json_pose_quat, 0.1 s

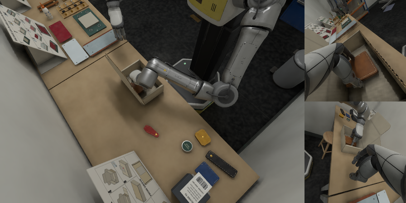R 472 -270 943, 0 0 -100, 53 85 0, 31, tips 15 27 134, 25 74 136, 7 74 135, -11 74 131. L 565 0 830, 0 -2 -100, -2 100 -2, 58, tips 10 1 134, 16 -98 138, 7 -48 68, -11 -47 60. Base. Camera 774 445 1654, -21 -34 -91, -78 62 -5
{"right": {"position": [0.472, -0.270, 0.943], "rotation": [0.000, -0.274, -0.962, -0.001], "gripper": 0.031, "thumb": [0.015, 0.027, 0.134], "index": [0.025, 0.074, 0.136], "middle": [0.007, 0.074, 0.135], "ring": [-0.011, 0.074, 0.131]}, "left": {"position": [0.565, 0.000, 0.830], "rotation": [0.001, 0.011, -1.000, 0.010], "gripper": 0.058, "thumb": [0.010, 0.001, 0.134], "index": [0.016, -0.098, 0.138], "middle": [0.007, -0.048, 0.068], "ring": [-0.011, -0.047, 0.060]}, "base": [0.000, 0.000, 0.000]}

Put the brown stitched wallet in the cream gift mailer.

{"right": {"thumb": [0.014, 0.027, 0.134], "index": [0.025, 0.074, 0.135]}, "left": {"position": [0.564, 0.001, 0.819], "rotation": [0.000, 0.012, -1.000, 0.010], "gripper": 0.044, "thumb": [0.011, -0.020, 0.136], "index": [0.016, -0.086, 0.139], "ring": [-0.012, -0.047, 0.060]}}
